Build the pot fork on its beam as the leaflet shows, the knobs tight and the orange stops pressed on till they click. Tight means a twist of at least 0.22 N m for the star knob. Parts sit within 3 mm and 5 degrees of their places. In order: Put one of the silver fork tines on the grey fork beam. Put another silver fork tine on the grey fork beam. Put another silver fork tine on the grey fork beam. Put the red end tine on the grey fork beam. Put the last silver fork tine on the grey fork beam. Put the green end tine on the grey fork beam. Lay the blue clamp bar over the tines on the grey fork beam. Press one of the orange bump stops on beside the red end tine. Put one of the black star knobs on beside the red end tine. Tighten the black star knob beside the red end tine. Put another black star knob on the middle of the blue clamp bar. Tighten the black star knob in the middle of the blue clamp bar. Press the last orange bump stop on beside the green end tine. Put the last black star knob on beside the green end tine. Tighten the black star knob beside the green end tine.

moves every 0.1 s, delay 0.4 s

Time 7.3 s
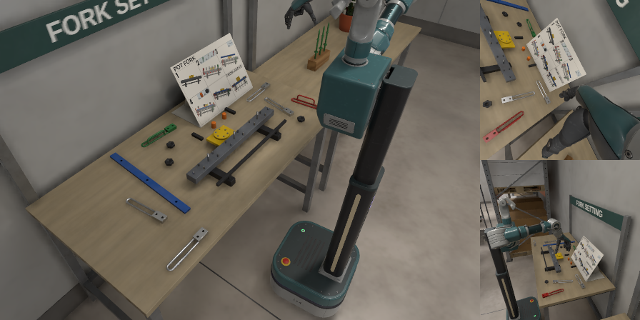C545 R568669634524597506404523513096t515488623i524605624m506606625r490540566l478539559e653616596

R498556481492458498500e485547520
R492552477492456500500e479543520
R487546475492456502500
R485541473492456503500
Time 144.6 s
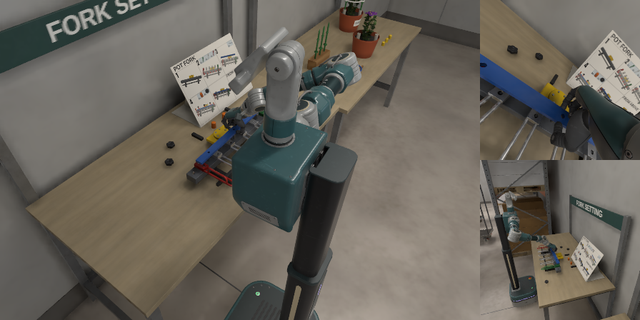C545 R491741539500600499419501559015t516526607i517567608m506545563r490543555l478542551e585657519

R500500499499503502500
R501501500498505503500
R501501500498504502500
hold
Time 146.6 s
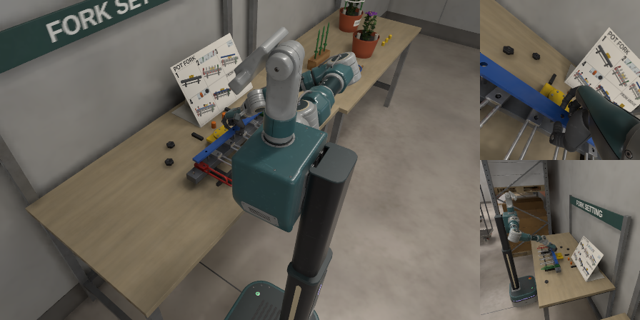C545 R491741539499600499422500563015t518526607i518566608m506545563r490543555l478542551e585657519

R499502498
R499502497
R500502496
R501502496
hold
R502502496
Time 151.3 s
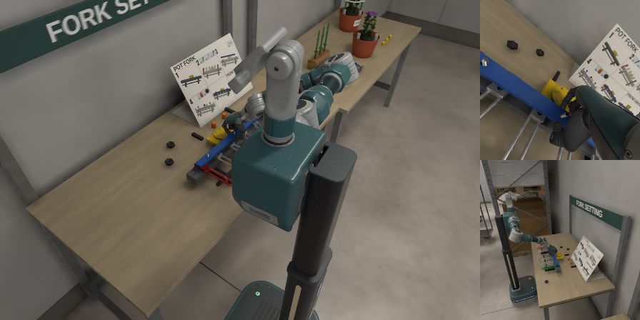C545 R491747539499600499420500560015t518526607i518566608m506545563r490543555l478542551e583658520

Rt500499500i500499500
Ri500501500
Rt500498500i500502500
Rt500498500i500502500
Rt500497500i500503500
Rt498492500i499508500m500499504r500498504l500499503
Rt499494500m500498507
Rm500497506r500498507l501498506
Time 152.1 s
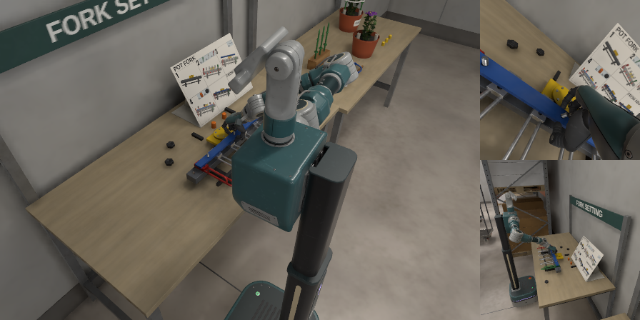C545 R491748539499600499420500560017t517525607i518568608m506545563r490543555l478542551e583658520

Ri499501500m500500506r500500504l501499503
R500494498m500501507r500500504
R500484498m500501507r500500502l500500502
R500475499m500501507r500500502
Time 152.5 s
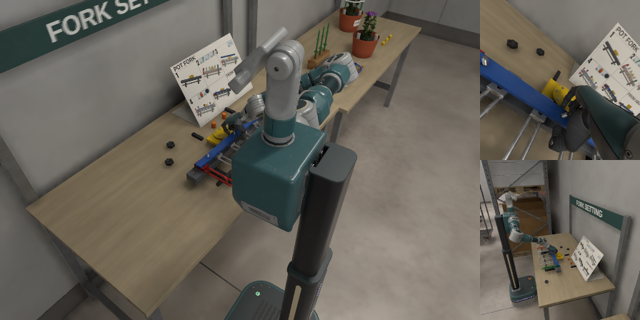C545 R491748539499600499420500560026t516518607i517575608m506544565r490542558l478541553e583658520

R501473499m500500502r500500502
R500480498m500500499l500500502
R500490499r500499501
Rr500499501l501500501
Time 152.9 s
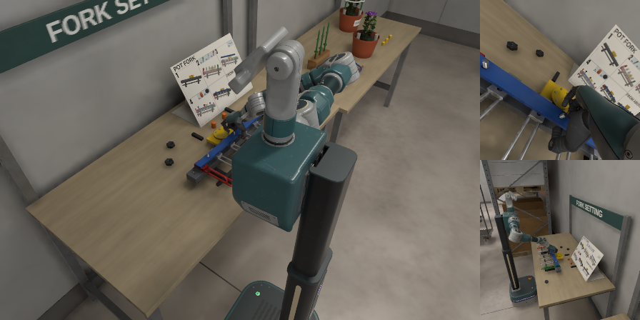C545 R491745539499600499420500560028t516517607i516576608m506544573r490541563l478539556e584657520

Rl501500501
hold
Rt500500501i500501502m500500501
Rt501496508i500507510m499501512
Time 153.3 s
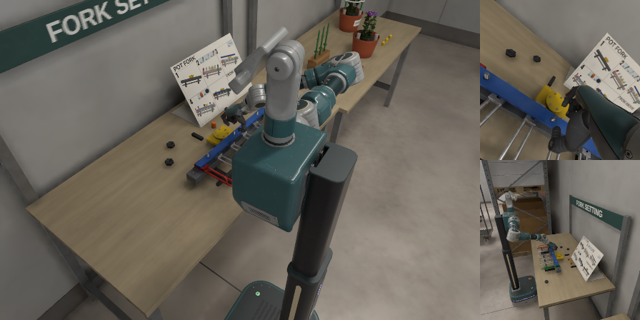C545 R491737539499600499420500560028t516517607i516576608m506544574r490541565l478539559e587656518

Rt502486515i502518516m499511533
Rt499476515i504525513m499541547
Rt499476508i506520506m501554538
Rt498485502i504507501m501549517
Rt499494499i504503499m501528502
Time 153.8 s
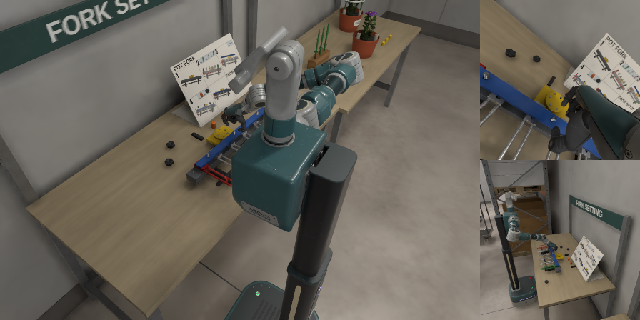C545 R491737539499600499420500560032t517515612i516581615m506544582r490540566l479539560e587656518

Rt499498500
hold
hold
hold
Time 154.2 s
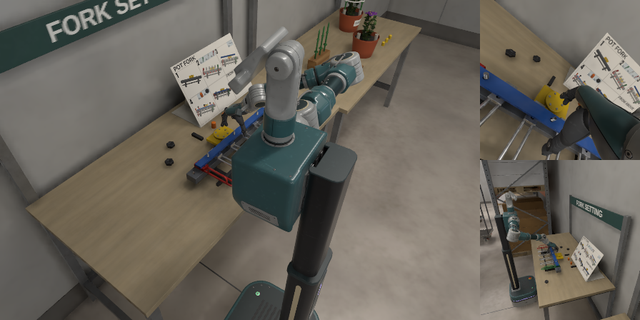C545 R491737539499600499420500560096t516489623i522602625m506599626r490540566l479539560e587656518

R500490499500508500500i500504499
R498481501500516500500t500503501i500501500m500497500
R494477507500525500500t500506502m500498500
R489480514500533500500t500511503i500495502m500496501r500500498l500500498
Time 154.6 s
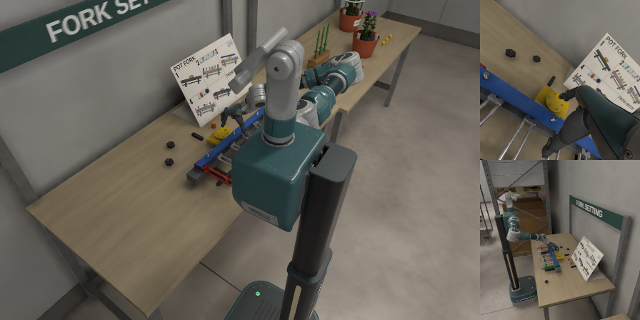C545 R491737539499600499420500560096t515488623i523602626m506606625r490540566l479539560e587656518

R484491523500538499500t500505500i500496500m500496500r499500500l500499500
R479503531501539499500t500505500i500494500m500493500r500500501
R476515536501538499500t500507498i500492499m500489499r500500501l500500501
R474522538501538499500t499509500i500490500m500489500e439512521
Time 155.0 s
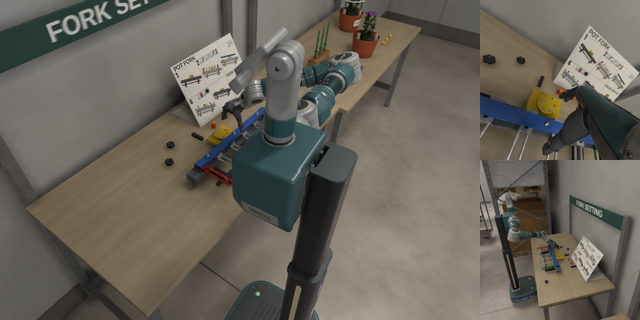C545 R490729542499600499440500580096t515492624i523603625m506604625r490540566l479539560e586656518

R474525538500537499500t499510500i500489500m500488500
R474525539501537499500t500511500i500489500m500488500
R477527535501535499500t500510500i500489500m500488500
R480526531501532500500t500509500i500490500m500489500
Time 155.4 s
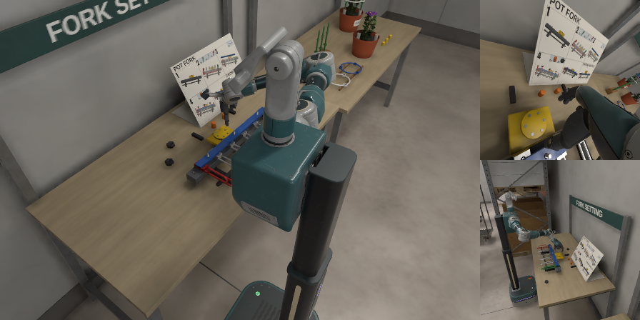C545 R481732555499600499491501600077t515502625i523593626m506594625r490540566l479539560e568661528

R486521521500525500500t500502500i500495500m500495500
R492515512500517500500t500502500i500496500m500497500
R497508505501509500500t500503500
R500502501t500506499i500496499m500496499r500500499l500500499
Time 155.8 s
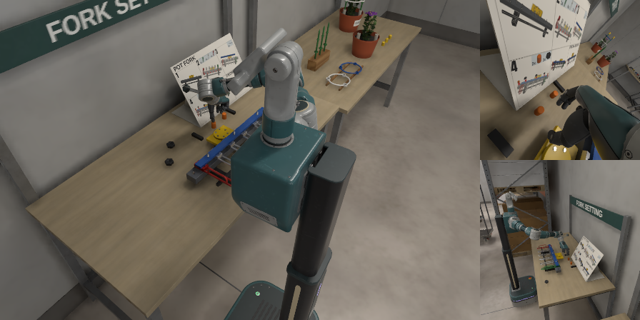C545 R470743572500600499542501591050t515514625i523579626m506579625r490540566l478539560e541667532

Rt500502500i501500500m500499500r500501500l501500500
Rt500501500r500500501
R500501499t500499500i500501500r500500501
R500508500
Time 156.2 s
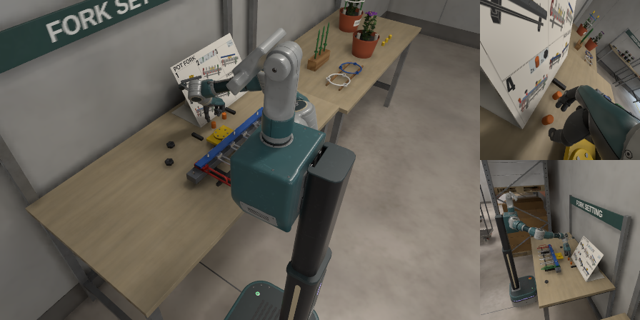C545 R467749577500600500561501579041t515518625i523574626m506575625r490540566l478539560e527672531

R500515501500500499500
R501518500
R500517499
R501514498
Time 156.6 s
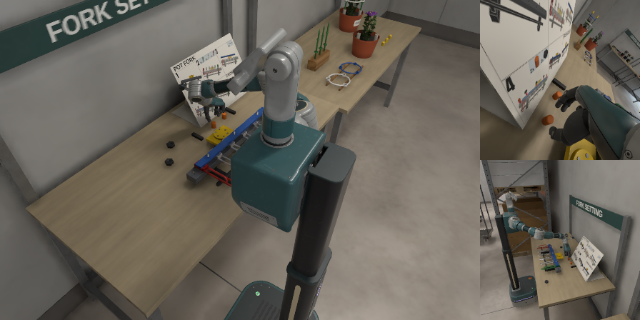C545 R467750577500600500561500579039t515520624i524574625m506574625r490540567l479539560e527673531

R500510499
hold
R500501498
hold
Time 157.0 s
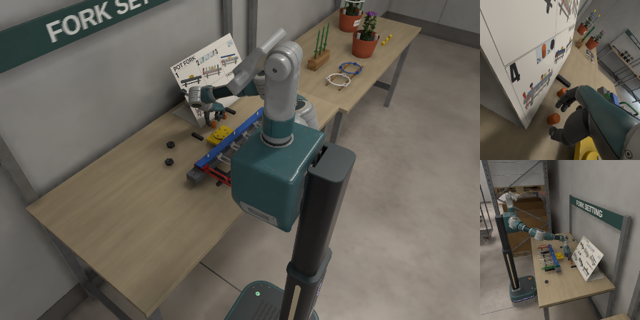C545 R467757578501600500561500579039t515519624i523574625m506574625r490540567l479539560e524676529

Rt500505500i500496500m500495500
hold
Rt500505500i500496500m500495500
Rt500504500i500496500m500495500
